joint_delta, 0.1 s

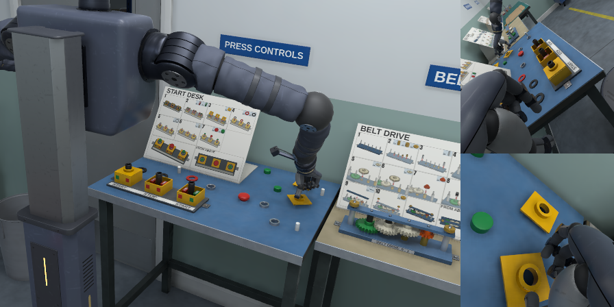R joints 45 70 -85 82 42 -19 51, 504 -482 27, 0 0 -100, 100 -9 0, 29, tips 16 16 107, 16 78 107, 6 43 74, -10 40 66, -22 39 60. L joints 31 72 -47 86 128 -81 -102, 398 359 171, -5 -26 -97, 16 95 -26, 19, tips 15 -23 125, 15 -70 125, 6 -43 74, -10 -41 66, -22 -39 59. Torso joints 790. Camera -843 -676 700, 88 30 -38, 36 -93 8

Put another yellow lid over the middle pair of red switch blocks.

R485487505480486512509501t500500500m500500500r500500500l500500500 L500500500500500500500501t500500500i500501500m500500500r500500499l500500499
